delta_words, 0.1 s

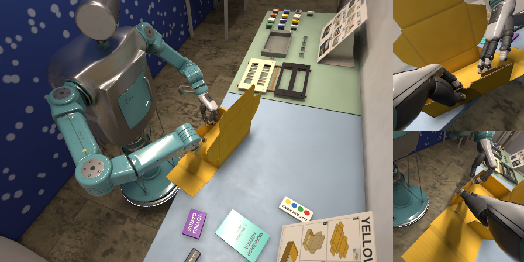R -113 752 522, -30 94 -13, 48 27 84, 30, tips 55 104 74, 27 144 96, 4 153 102. L -34 753 699, -17 94 -30, -81 4 59, 0, tips 14 -40 124, 22 -51 124, 5 -52 125. Base. Camera 1590, -8 75 65, 99 11 0

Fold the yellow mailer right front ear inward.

R left 3 down 1 away 1 cw 1 close 1t500500500i500499501m500500500 L right 1 cw 1t502470485i498516492m500515491 B500500500
